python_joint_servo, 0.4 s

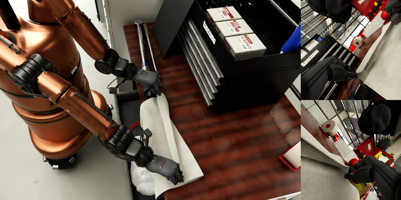R joints 1 95 -16 27 -6 -16 1, 818 -133 735, 60 3 -80, 80 5 60, 0, tips 12 36 104, 15 44 106, 5 38 53, -8 36 47. L joints -45 75 -41 104 46 -40 3, 605 92 769, 47 18 -86, -82 -28 -51, 0, tips 11 -36 105, 15 -43 105, 5 -38 53, -8 -36 47. Torso joints 19. Camera 854 -364 1417, -32 51 -80, 84 54 1
right.servo_j([0.017, 1.653, -0.276, 0.465, -0.107, -0.271, 0.016])
right.gripper.move(0.000)
right.move_thumb(0.012, 0.036, 0.104)
right.move_index(0.015, 0.044, 0.106)
right.move_middle(0.005, 0.038, 0.053)
right.move_ring(-0.008, 0.036, 0.047)
left.servo_j([-0.778, 1.306, -0.721, 1.822, 0.811, -0.705, 0.054])
left.gripper.move(0.000)
left.move_thumb(0.011, -0.036, 0.105)
left.move_index(0.015, -0.043, 0.105)
left.move_middle(0.005, -0.038, 0.053)
left.move_ring(-0.008, -0.036, 0.047)
torso.move(0.019)

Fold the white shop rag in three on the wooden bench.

right.servo_j([0.026, 1.676, -0.277, 0.411, -0.105, -0.243, 0.016])
right.move_thumb(0.014, 0.051, 0.099)
right.move_index(0.017, 0.027, 0.099)
right.move_ring(-0.008, 0.035, 0.048)
left.servo_j([-0.810, 1.322, -0.722, 1.816, 0.897, -0.681, 0.011])
left.move_thumb(0.014, -0.053, 0.100)
left.move_index(0.017, -0.027, 0.099)
left.move_middle(0.006, -0.038, 0.053)
